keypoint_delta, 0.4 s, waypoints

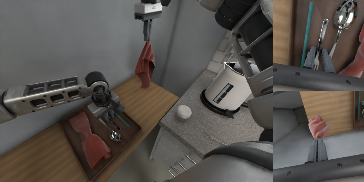R 48 153 495, 0 100 0, -70 0 -71, 1. L -126 421 248, 0 100 0, -70 1 -71, 17. Base. Head -22 45. Camera 442, 0 71 71, 100 0 0

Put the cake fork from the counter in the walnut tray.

R500500500503499503497499497 L500500500497500497503500503 B500500500 E500500
